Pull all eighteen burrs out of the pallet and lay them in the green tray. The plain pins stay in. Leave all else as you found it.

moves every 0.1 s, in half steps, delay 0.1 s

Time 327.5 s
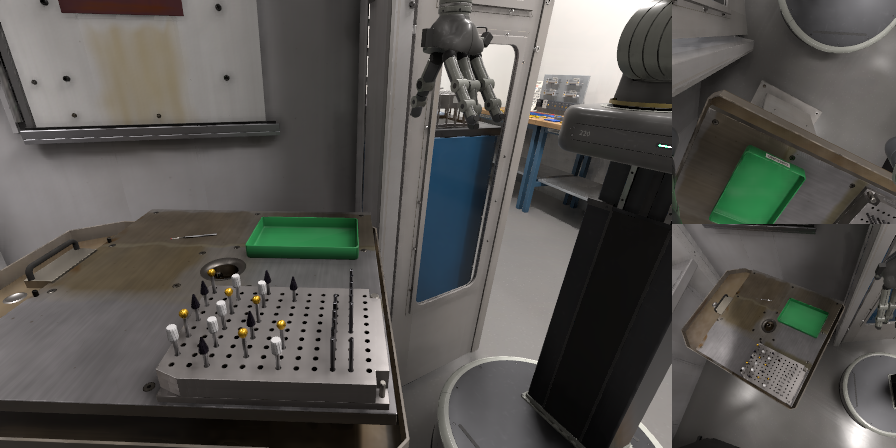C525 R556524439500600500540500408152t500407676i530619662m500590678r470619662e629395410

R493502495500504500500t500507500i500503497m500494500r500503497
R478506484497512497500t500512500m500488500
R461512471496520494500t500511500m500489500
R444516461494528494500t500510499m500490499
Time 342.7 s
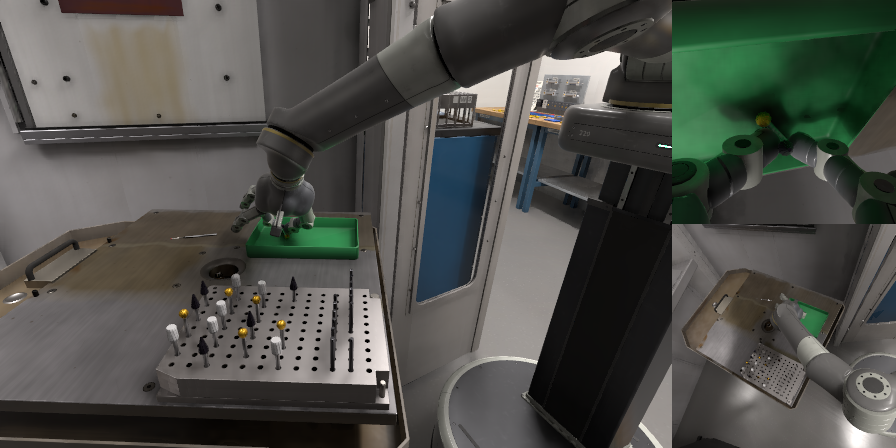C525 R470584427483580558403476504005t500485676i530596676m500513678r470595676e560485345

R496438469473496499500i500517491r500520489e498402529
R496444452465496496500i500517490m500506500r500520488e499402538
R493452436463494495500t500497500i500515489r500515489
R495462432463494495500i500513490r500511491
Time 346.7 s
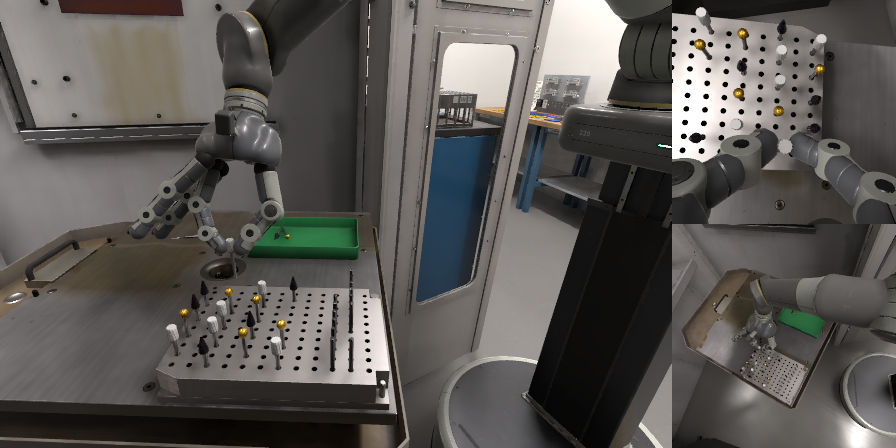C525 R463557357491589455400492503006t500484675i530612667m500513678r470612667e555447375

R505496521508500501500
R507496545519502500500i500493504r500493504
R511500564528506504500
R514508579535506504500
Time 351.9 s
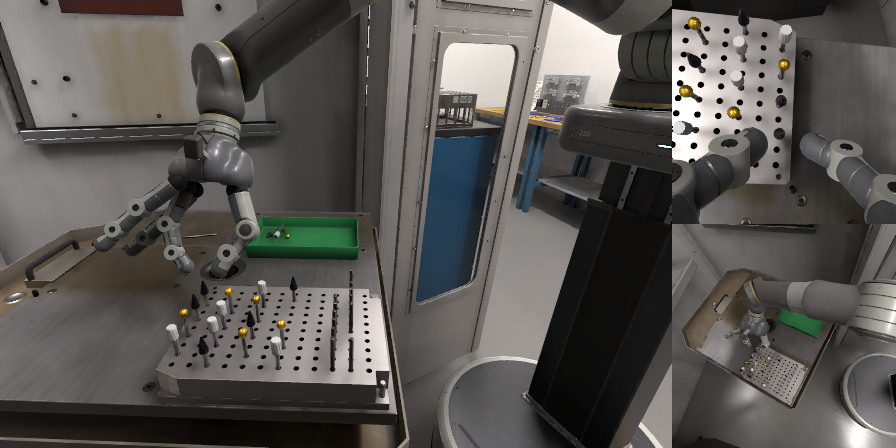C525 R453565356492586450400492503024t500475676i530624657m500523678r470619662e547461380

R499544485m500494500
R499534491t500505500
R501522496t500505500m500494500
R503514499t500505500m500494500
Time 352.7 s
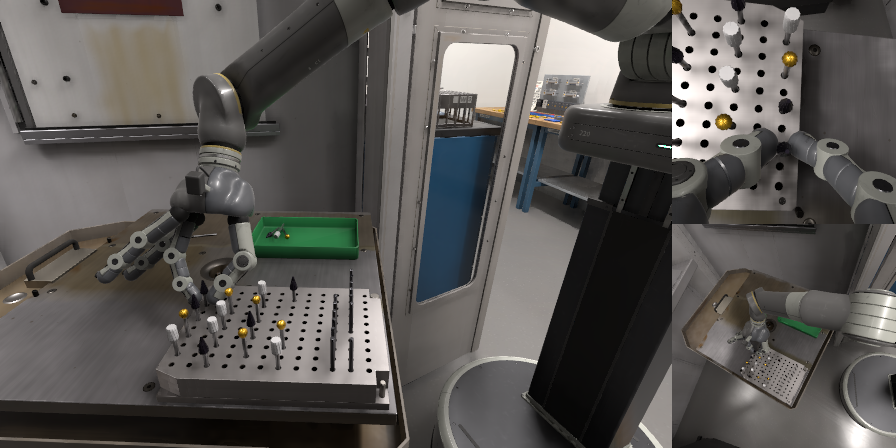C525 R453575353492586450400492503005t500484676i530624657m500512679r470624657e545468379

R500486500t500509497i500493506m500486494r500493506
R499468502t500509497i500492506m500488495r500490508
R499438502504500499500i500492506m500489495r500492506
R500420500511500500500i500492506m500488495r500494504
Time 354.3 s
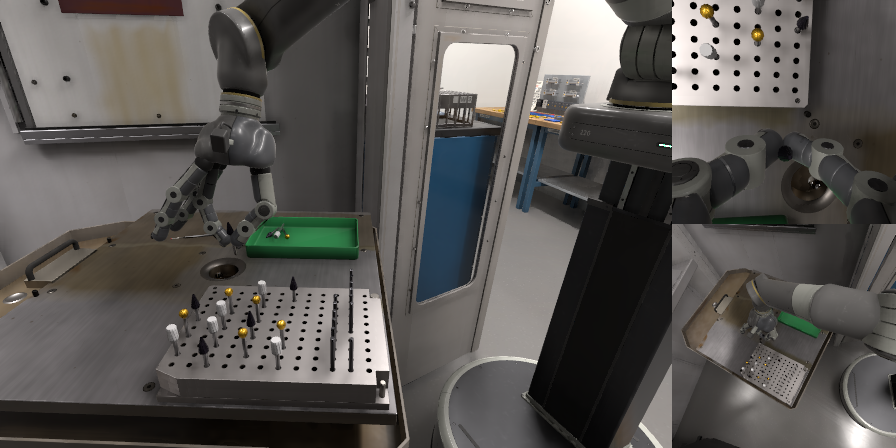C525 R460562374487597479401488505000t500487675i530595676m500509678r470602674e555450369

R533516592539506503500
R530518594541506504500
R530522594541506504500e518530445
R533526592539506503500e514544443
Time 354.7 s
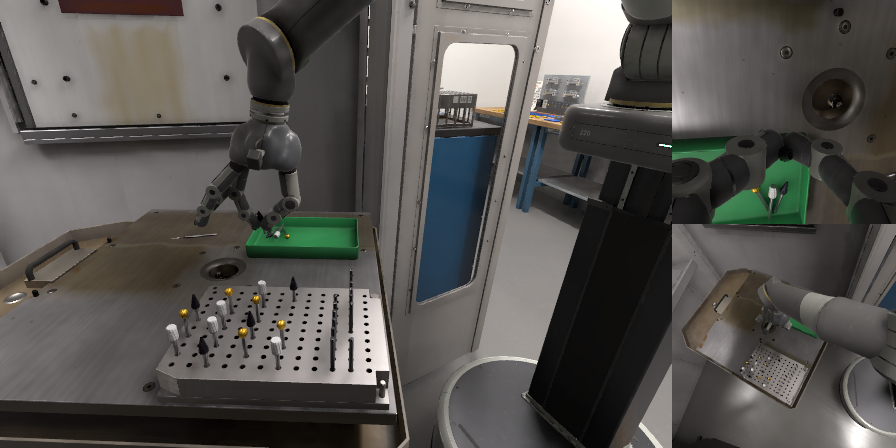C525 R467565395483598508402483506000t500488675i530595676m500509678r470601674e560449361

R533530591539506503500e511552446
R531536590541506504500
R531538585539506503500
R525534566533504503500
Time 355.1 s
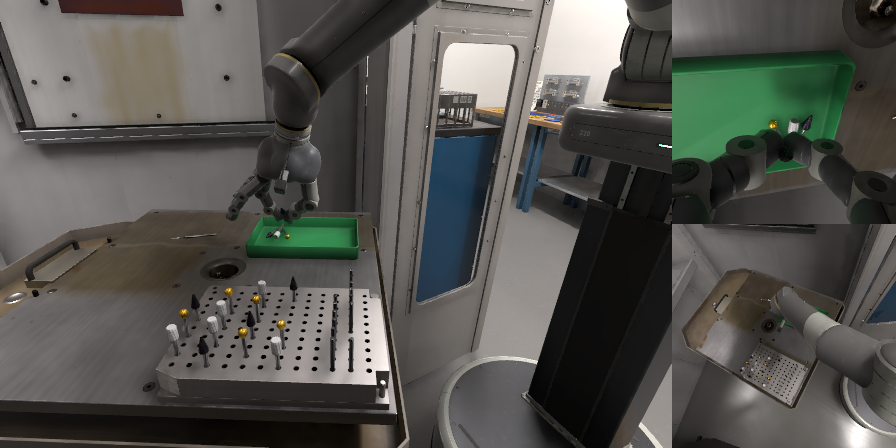C525 R474572416482592536402479505000t500488675i530595676m500509678r470601674e562459350

R515526546523504502500
R508514526513502500500
R503506510t500507497m500489495
R502500501502500501500t500504499m500493497
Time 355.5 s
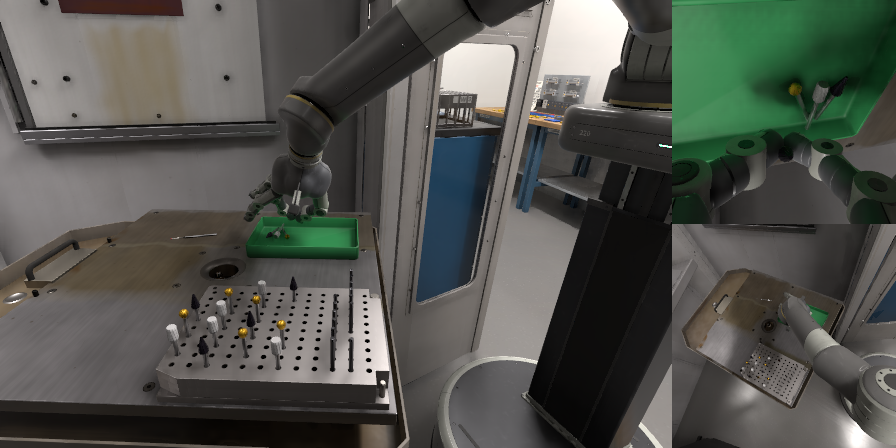C525 R478577427482584551403477504000t500488675i530595676m500509678r470601674e563471344

Rt500503499i500502499m500495498r500508495
R500504500502500501500i500505498r500509494
R500520500508502501500i500506497r500509494
R501534498513504498500t500503499i500503498m500495498r500505497
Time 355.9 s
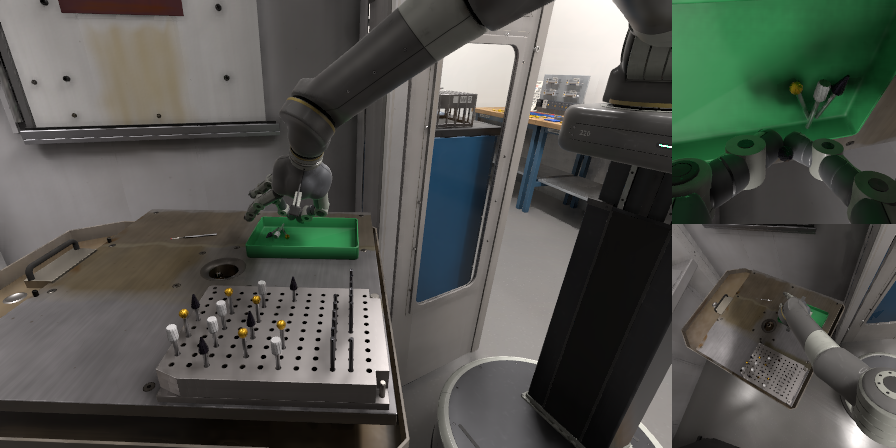C525 R478577427481583552403476503000t500487675i530596676m500509678r470605672e563472344

R501532498511502500500t500501500i500498501m500498500r500501500
R500522500t500499500i500496502m500501500r500497502
R499512502500500500500t500498500m500502500
R500500500498500499500t500496500m500503500
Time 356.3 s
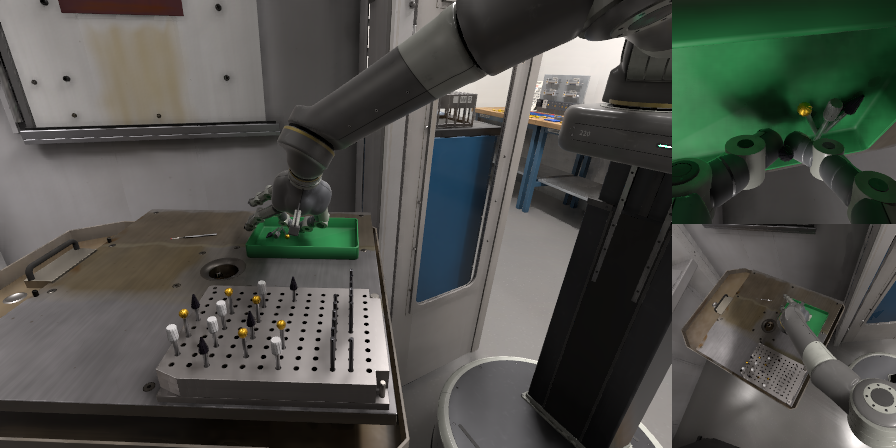C525 R478583427483580558403476503000t500487676i530598675m500510679r470606672e564482340

R502476494492498499500t500495500m500504500
R504452484484498496500t500489500i500510494m500511500r500509494
R505438468474498495500i500519489r500515489
R504440448468496495500t500494500i500520488r500512491
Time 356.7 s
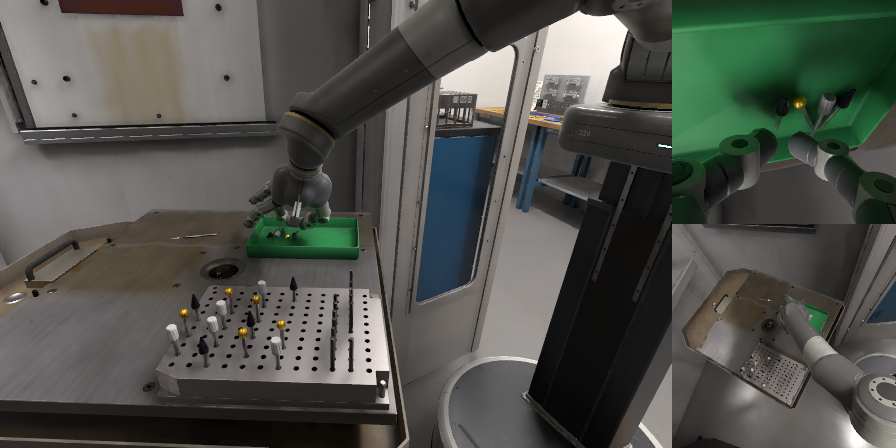C525 R478580426482582555403477504007t500483676i530597676m500514678r470604673e563473343

R506448436466496494500i500517488e509406539
R508458431465496492500i500511491r500505496e509422539
R506466424465496492500r500513489
R506472419464496493500
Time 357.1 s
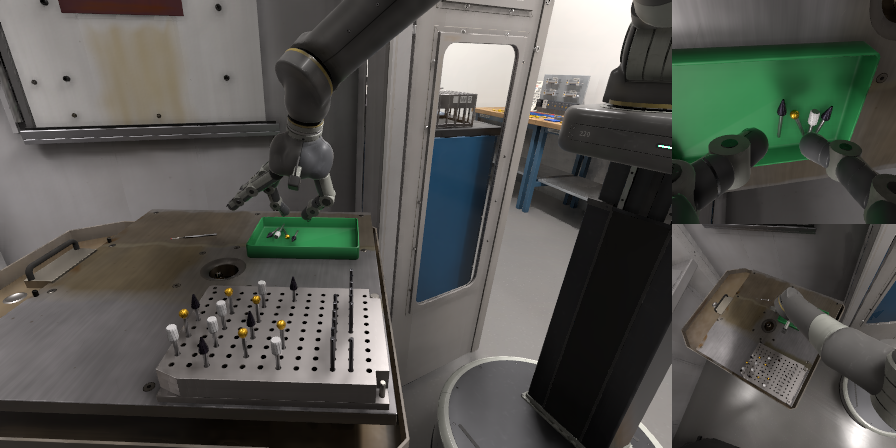C525 R480568412485594531402483506023t500476676i530620661m500522678r470612667e566452351

R504480417464496493500i500502498r500510491
R504486417462496493500i500501499r500505496
R504490417463496491500r500505496
R504492417465496492500e492482535
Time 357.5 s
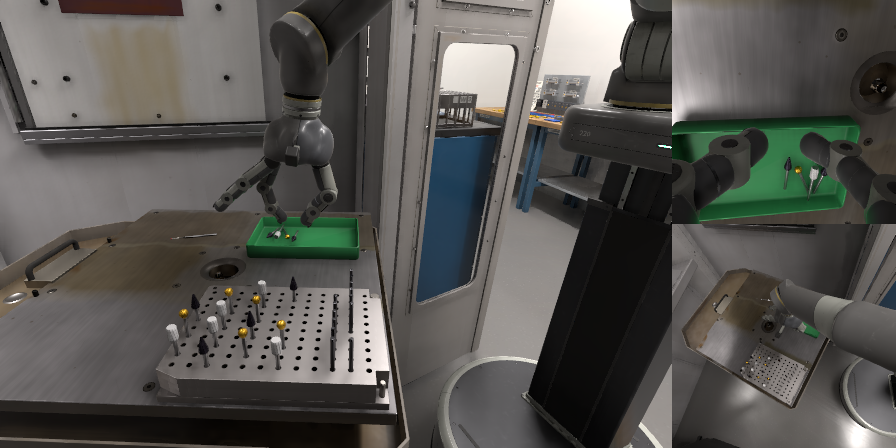C525 R481563393489599505401489506023t500476676i530624657m500522678r470621660e566441360

R506496417464496493500r500502498e491488531
R508500418462496493500e486492533
R510508419462496493500
R511514421464496493500
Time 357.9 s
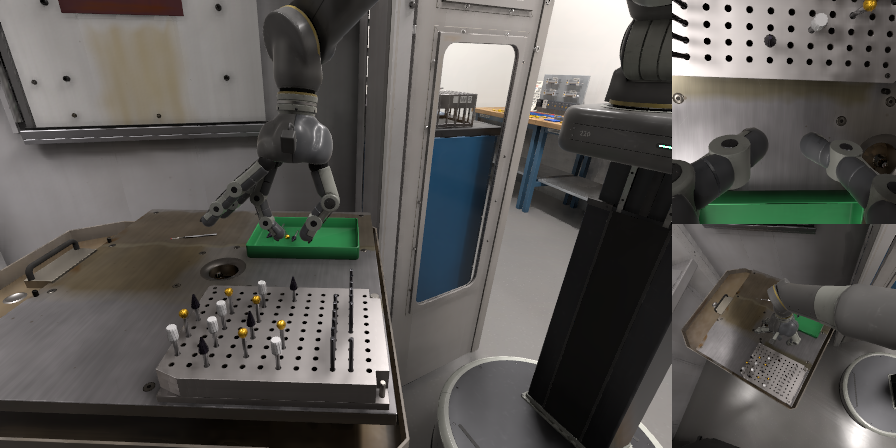C525 R483561374495598478400495505023t500476676i530624657m500522678r470623658e565438366

R508516435472498496500
R503512456480500497500
R502506477488500498500
R500502494
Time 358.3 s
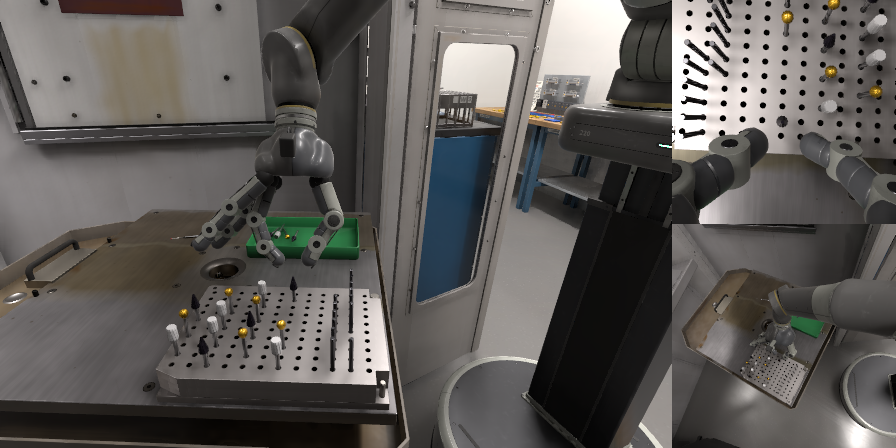C525 R484564360498591459400500503023t500476676i530624657m500522678r470623659e561439371

hold
hold
R500522494
R500542487t500504500m500495499r500502498
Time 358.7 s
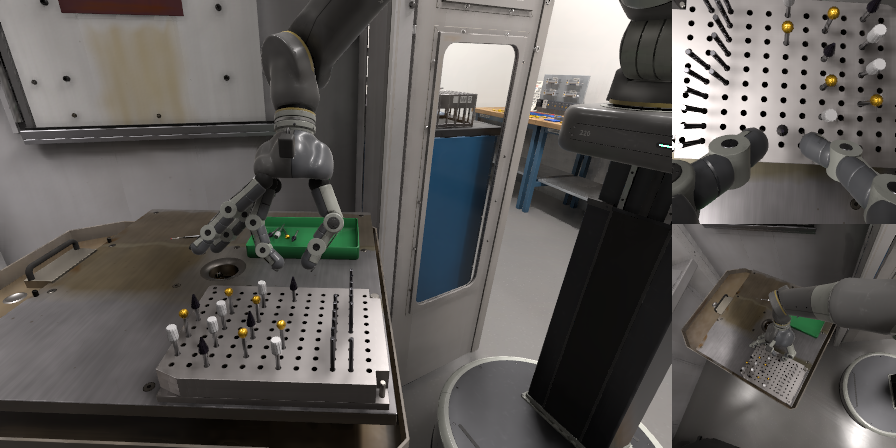C525 R484564359499590457400500503023t500476676i530624657m500522678r470623659e560440372

R501544485m500494499
R500532489t500505500m500494500
R501522496t500505500m500495500
R500514500t500504500m500496500
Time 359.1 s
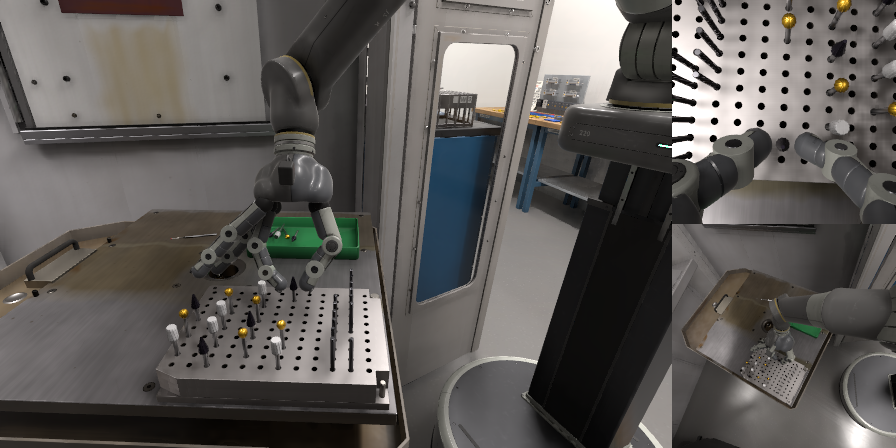C525 R484572356499590457400500503015t500479676i530624657m500518678r470622659e558445371

Rt500504500m500495500
R500502500t500505500m500495500
Rt500501500m500497499
Rt500504498i500496504m500492496r500500499
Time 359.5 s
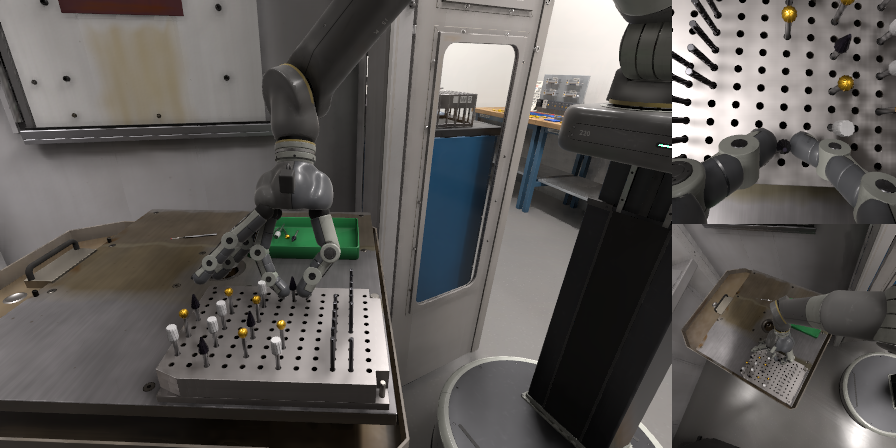C525 R484574356499590457400500503008t500483676i530624657m500514679r470622659e557446371

R500488500t500507496i500493506m500487493r500496503
R500470500502500501500t500509496m500486494r500492506e513484492
R498438499506500500500t500509497i500492506r500493505e529468485
R499420497511500500500t500509497i500492506r500496503e536460481
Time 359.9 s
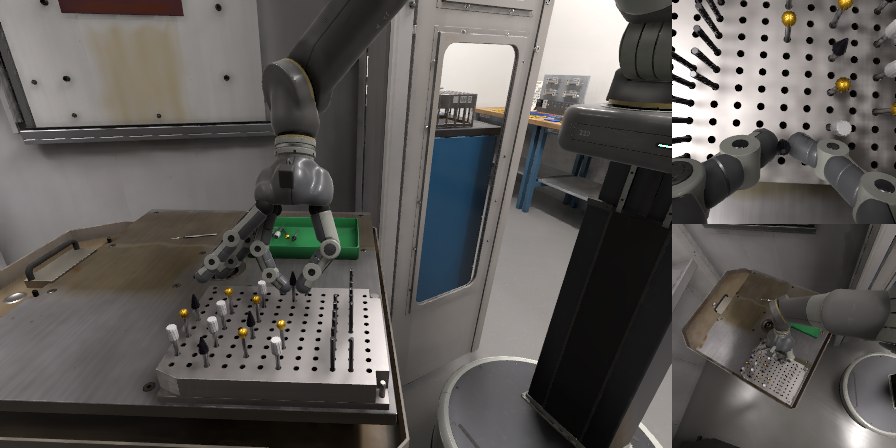C525 R484571356498591458400500503005t500484675i530619662m500512677r470614666e558444370

R501444498i500492506r500499501
R503482499i500492505
Ri500492505r500501499
Ri500492505
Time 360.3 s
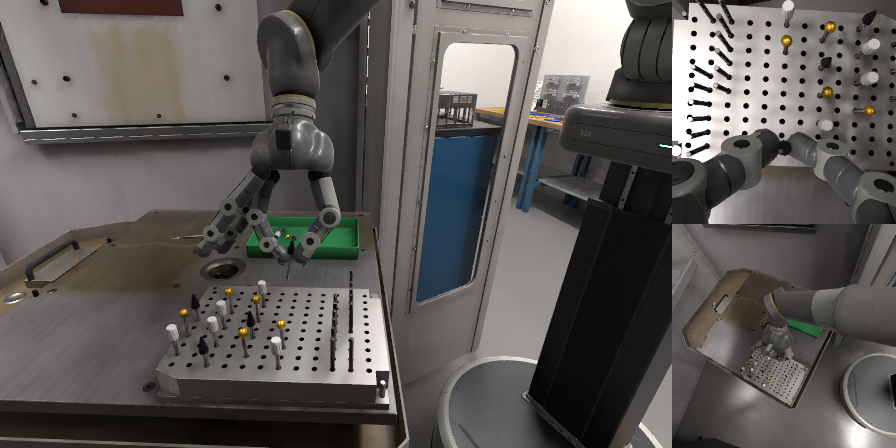C525 R484560356498592462400500504004t500485675i530610669m500512677r470608670e564438368

R501498503503498499500i500492505
R498496523508500501500r500497502
R498496546516502504500r500495503
R500498570526504505500
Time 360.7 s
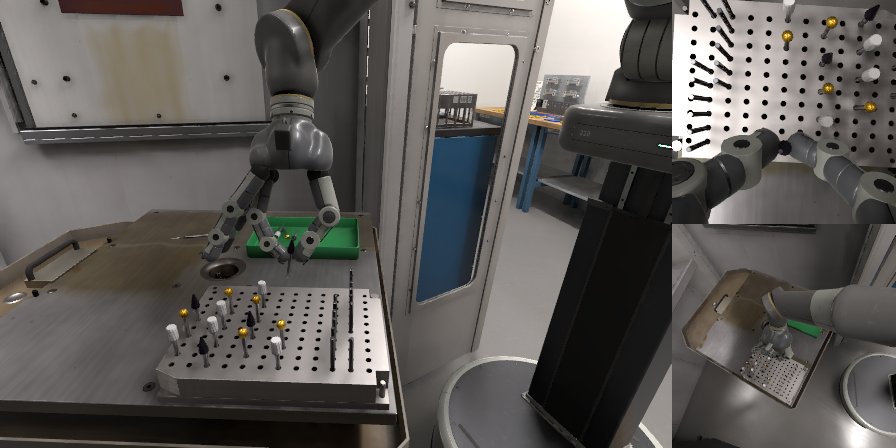C525 R484560358499594465400500503004t500485675i530601674m500512677r470608670e564438367

R501504585533504508500r500498501
R499506593535504508500r500498501
R498508595536504507500e512512466
R496514594536504507500e506526460
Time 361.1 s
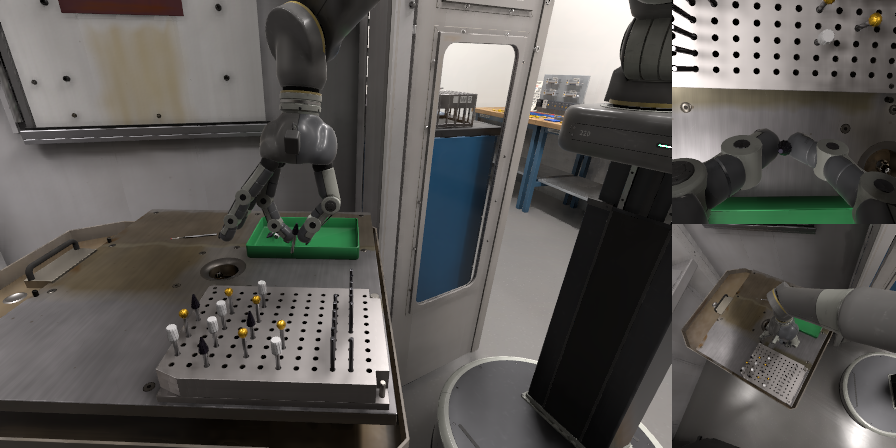C525 R484561376493599486400494506004t500485675i530600675m500512677r470603673e567437364

R494520589536504507500r500498501
R494524589538504507500
R497528590537504509500
R501530587537504509500
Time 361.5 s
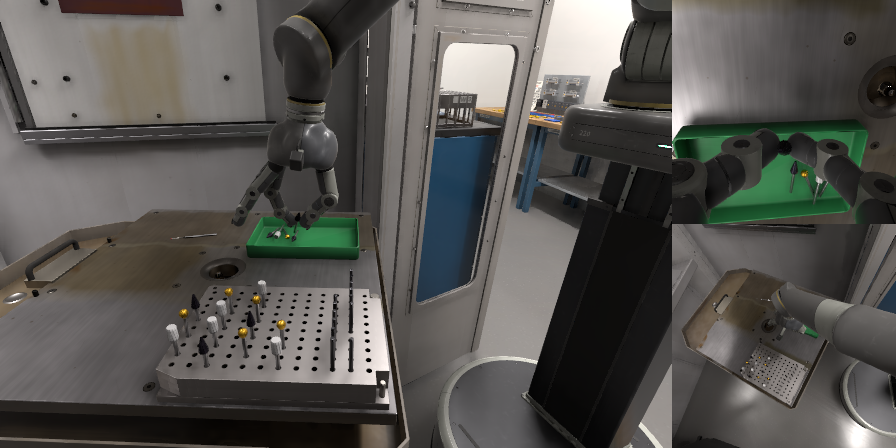C525 R483565397488599512401488506004t500485675i530599675m500512677r470601674e567443356

R497532584538504507500r500498501
R496534582536504507500
R496536582535504508500e495588456
R500530566529502508500
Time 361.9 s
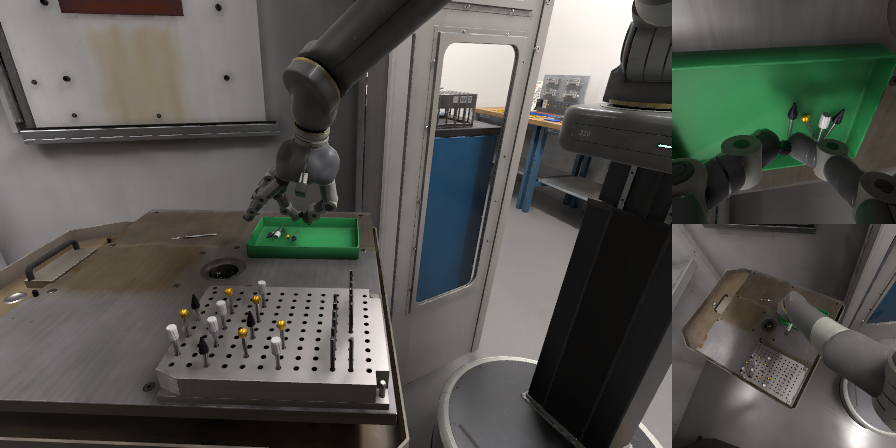C525 R482572416484591538402481505004t500485675i530599675m500512677r470600674e565456348

R501522545521502506500
R500510523
hold
R500500500502500501500
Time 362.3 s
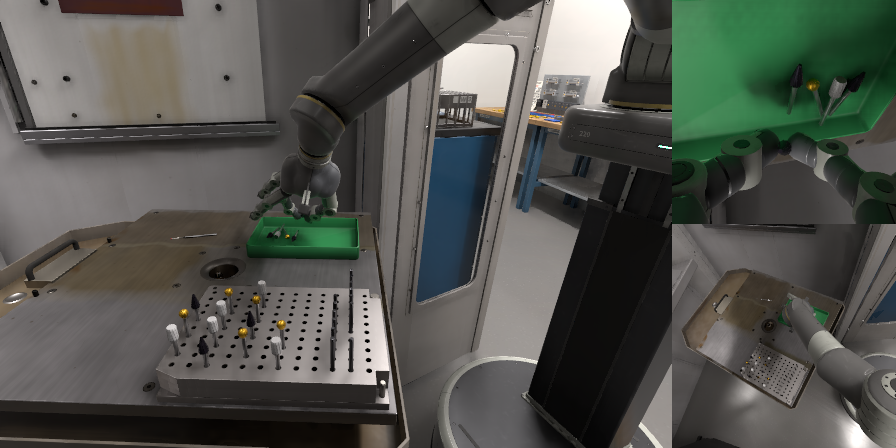C525 R482577427482584551403477504004t500485675i530599675m500512677r470600675e565468343

hold
R500502500
hold
hold
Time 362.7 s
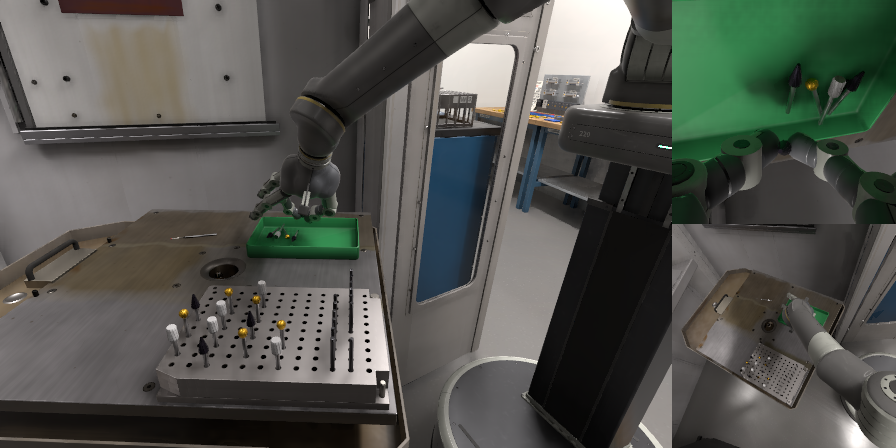C525 R482577427481583552403476504004t500485675i530599675m500512677r470600675e565469343

hold
hold
hold
R500518500507502498500
R501536498513504498500t500506498m500490496r500499500
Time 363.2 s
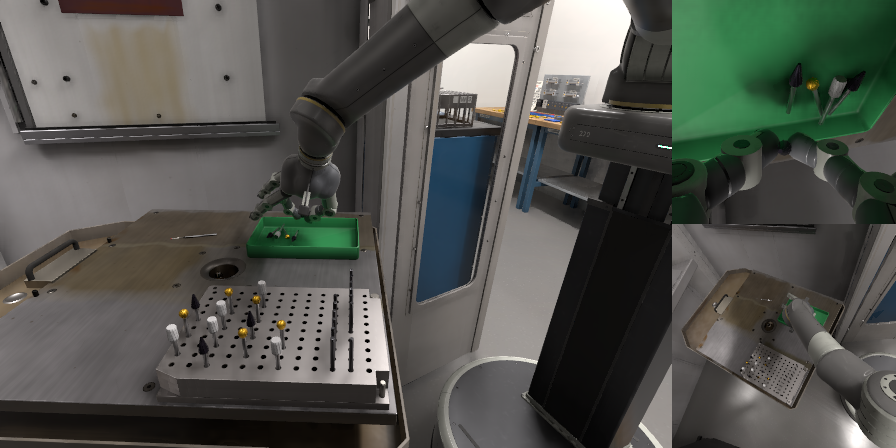C525 R482577427481583552403476504004t500485675i530599675m500512677r470600675e565469343

R501534498511502500500t500502499m500497499
R500520500t500499500m500501500r500501500
R501508503t500498500m500502500r500501500
R500500500t500497500m500503500
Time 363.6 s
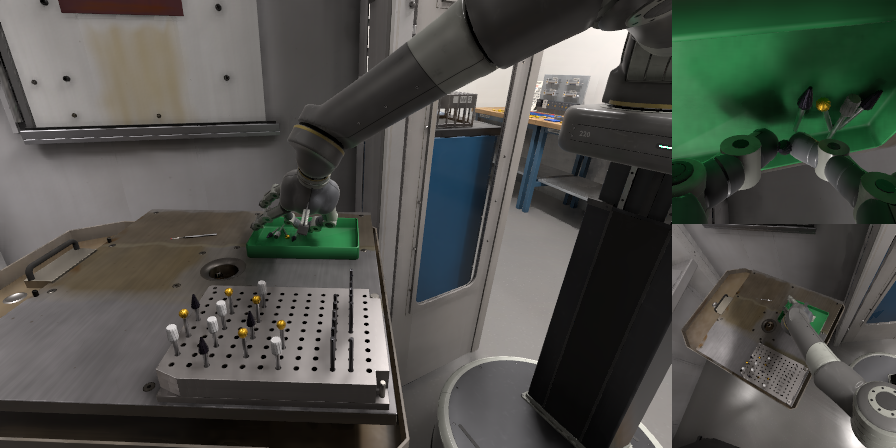C525 R482583427483580558403476504006t500484675i530600674m500513678r470599675e565479339

R499476491492498499500t500496500m500504500
R500450483482498498500t500493500i500511493m500507500r500512493
R498438463472496496500i500515490r500514491
R496442441466494494500i500515490m500505500r500513492
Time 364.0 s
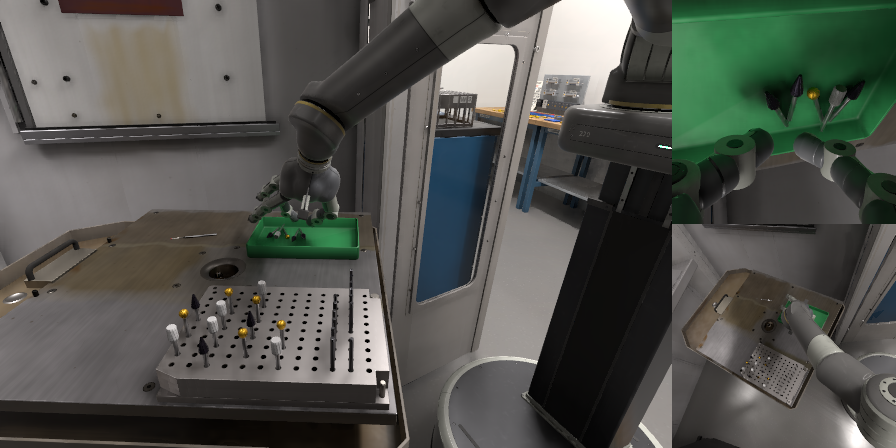C525 R482576424482585550403477504017t500479675i530605672m500519678r470605672e565470342

R493450430463494495500i500514489r500513490e507408545
R492462423463496495500i500511491r500513489e505424546
R490472420462496495500i500508493r500510491e499434551
R489476419462494495500i500505496r500506494e496446554
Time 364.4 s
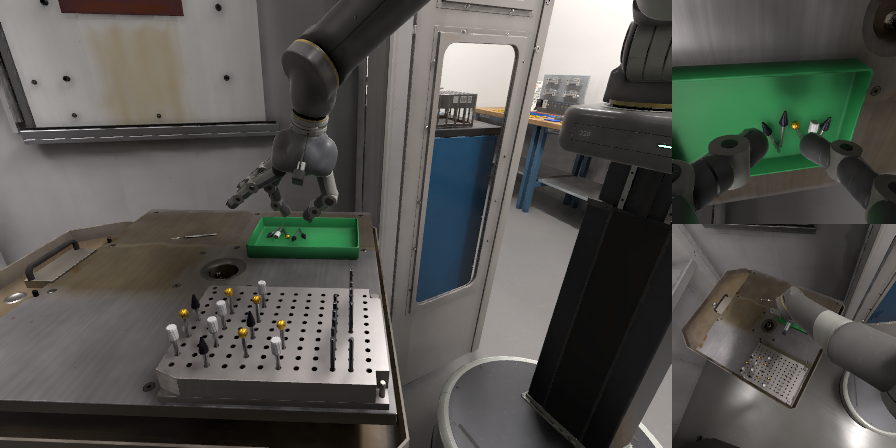C525 R480566407483595525402481505023t500476675i530621660m500522678r470620661e567449351

R487484417461494497500e494458553
R486488414461494497500e488470551
R486492414461494497500e485480548
R488496415461494497500r500501500
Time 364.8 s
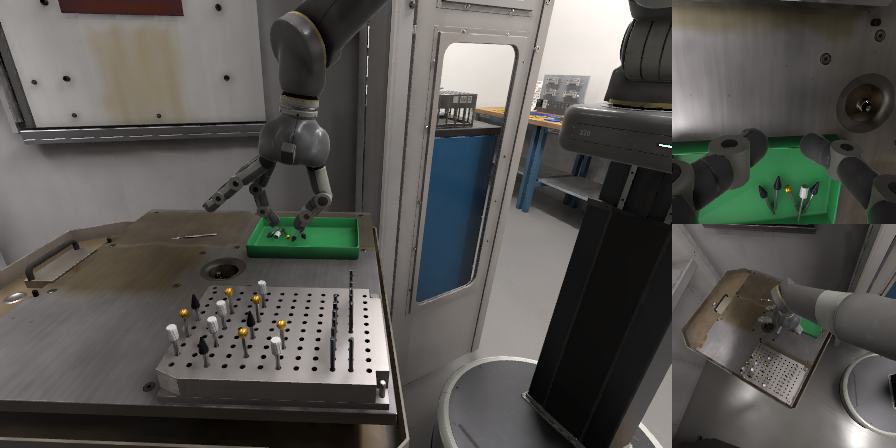C525 R478563389485599497401485505023t500476675i530625657m500522678r470624657e566440362

R491500414462494495500
R489500411461494497500
R489506413461494497500
R489512419461494497500
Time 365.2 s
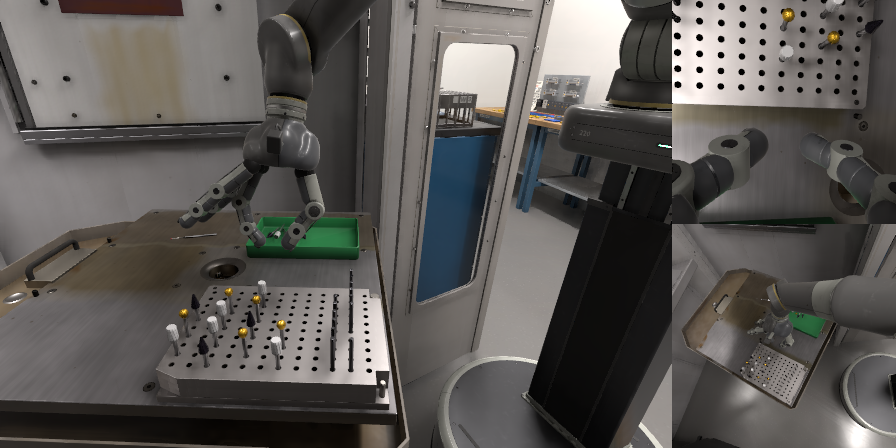C525 R476562369489594469401489504023t500476675i530625657m500522678r470625657e562439370

R489514435469496497500
R493514453477498498500
R499510474485498499500
R500504494
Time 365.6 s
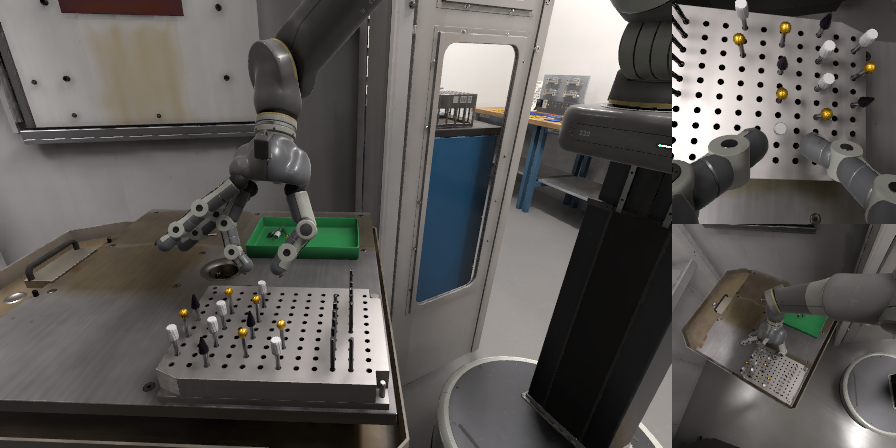C525 R474565356492587451400492503023t500476675i530625657m500522678r470625657e556443376

hold
hold
R503514492e498510489
R503528486t500503500m500497500
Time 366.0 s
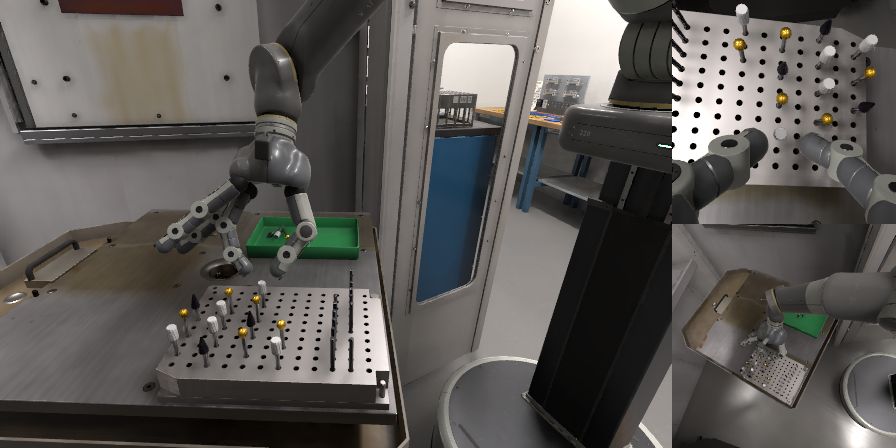C525 R474565355492586450400492503023t500476675i530625657m500522678r470625657e556444377

R501530485t500504500m500496500
R499522491m500496500
R501516498t500504500m500496500
R500510500t500504500m500496500
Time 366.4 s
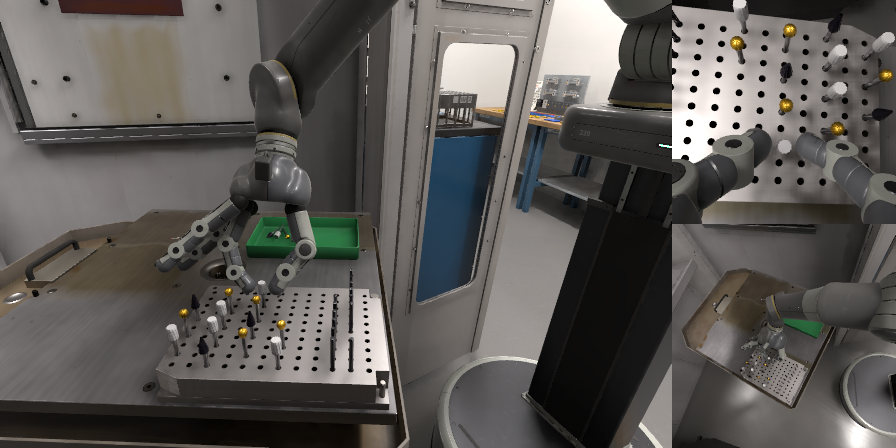C525 R474571353492586450400492503016t500479675i530625657m500519678r470625657e554447375

Rm500496500
Rt500504500m500496500
R500486500t500504500m500496500
R500468500502502501500t500499500m500499500
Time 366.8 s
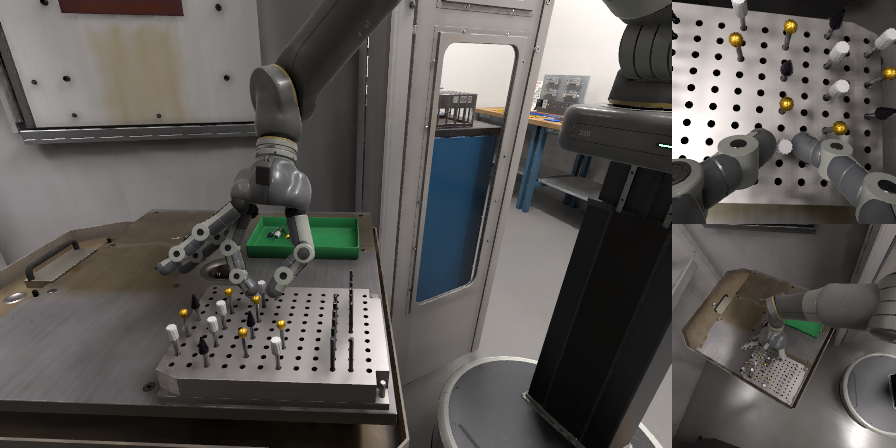C525 R474572353492586450400492503010t500482675i530625657m500515678r470625657e554448375

R503438499506502500500t500502499i500498502m500494498r500499501
R506420500511500500500t500506497i500493506m500489495r500495504
R503442499t500509497i500493506m500486494r500491508
R500480500t500509497i500492506
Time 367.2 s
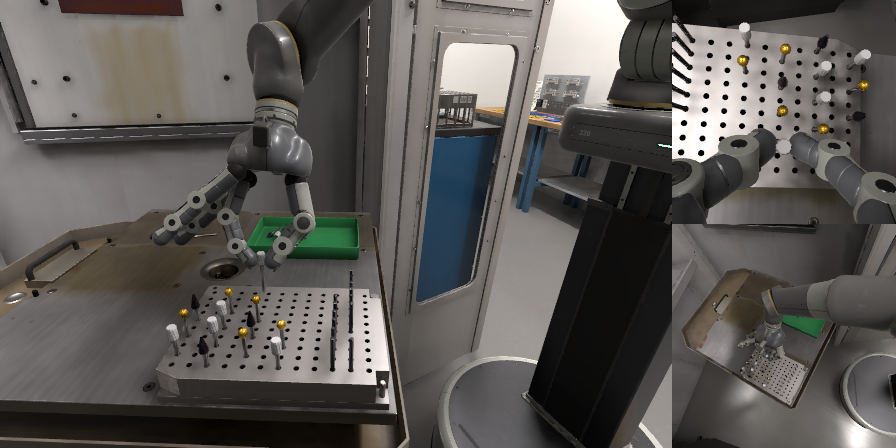C525 R475558353491588454400491503007t500483675i530621660m500513677r470622660e559440374

R497500501501500498500t500509497i500492506r500492506
Ri500492506m500487495r500492506
Ri500492505r500492506
Ri500492505r500492505
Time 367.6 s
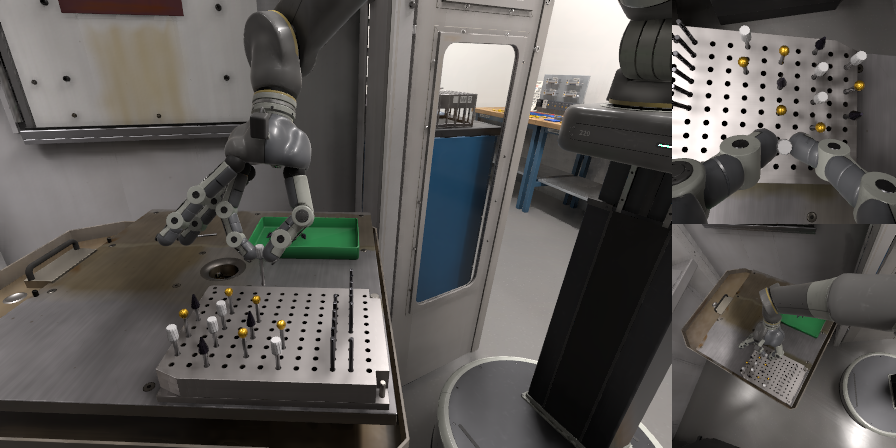C525 R475557353491589454400492503006t500484675i530612667m500513677r470612667e560439373

R500500500i500492505r500495503
Ri500492505r500498501
R501498498i500492505r500496502
hold
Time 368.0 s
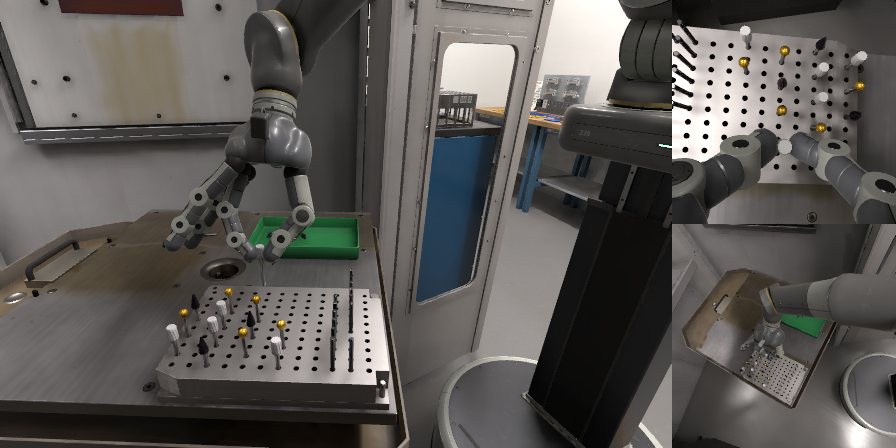C525 R475557353491589454400492503006t500484675i530602673m500513678r470606671e560439373

hold
Ri500499500r500496502
hold
R502498511504500499500r500496502
R506496532515502501500i500498501r500497501
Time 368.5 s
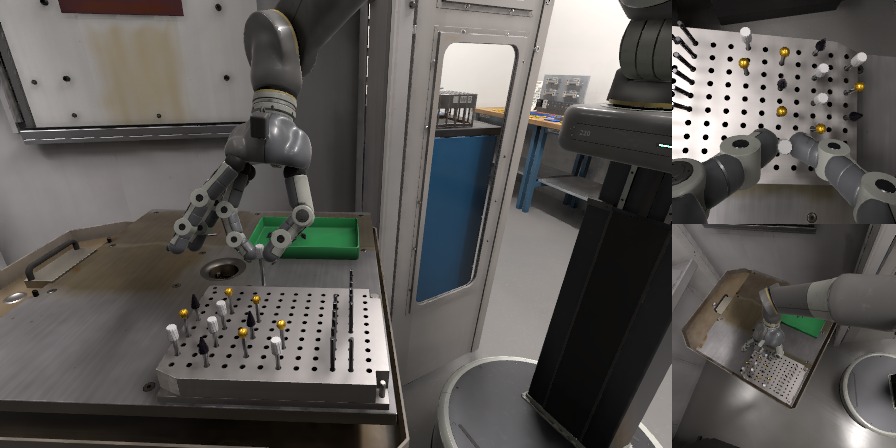C525 R475557353492589455400492503006t500484675i530598675m500513678r470600674e560439373

R509496557524504504500
R515502578532506505500i500497501r500497501e525488471
R515506588537506505500e524496464
R512512589537506503500e518502462
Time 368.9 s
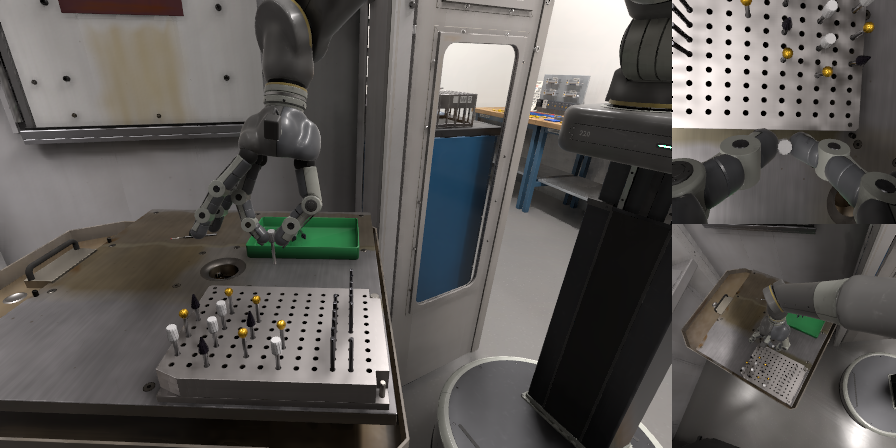C525 R477558367488595473401489505006t500484675i530595676m500513678r470597675e564436369

R513516589539506503500
R514520590539506503500
R515522588539506503500
R517526589539506503500
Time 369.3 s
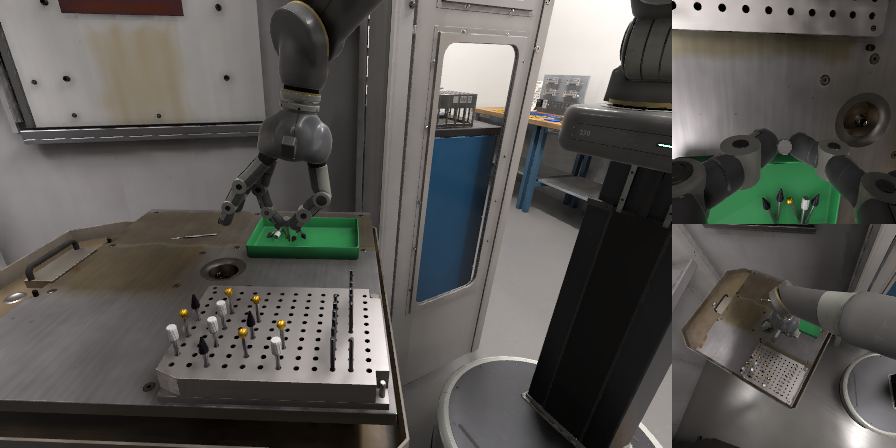C525 R480561388485599501401485506006t500484675i530595676m500513678r470596676e568437362

R517528589541506504500
R517530589541506504500
R516534586541506504500e503574439
R515538584538506505500e501590437
